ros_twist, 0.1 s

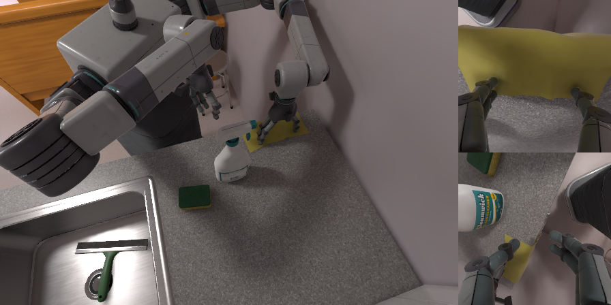R 394 -59 1040, 25 -9 -97, -91 33 -26, 46, tips 0 -32 146, 12 31 146, -12 31 146. L 609 38 927, 10 -12 -99, 69 72 -2, 118, tips 0 68 146, 12 -66 148, -12 -70 147. Camera 664 -423 1602, -23 41 -88, 88 47 -1

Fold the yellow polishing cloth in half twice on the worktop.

right_twist: {linear: {x: 0.000, y: 0.001, z: 0.000}, angular: {x: 0.00, y: 0.00, z: 0.00}}
right_gripper: {position: 0.046}
right_thumb: {thumb_x: 0.000, thumb_y: 0.000, thumb_z: 0.000}
right_index: {index_x: 0.000, index_y: 0.000, index_z: 0.000}
right_middle: {middle_x: 0.000, middle_y: 0.000, middle_z: 0.000}
left_twist: {linear: {x: 0.098, y: -0.074, z: 0.013}, angular: {x: 0.02, y: 0.00, z: 0.17}}
left_gripper: {position: 0.116}
left_thumb: {thumb_x: 0.000, thumb_y: 0.000, thumb_z: 0.000}
left_index: {index_x: 0.000, index_y: 0.000, index_z: 0.000}
left_middle: {middle_x: 0.000, middle_y: 0.000, middle_z: 0.000}
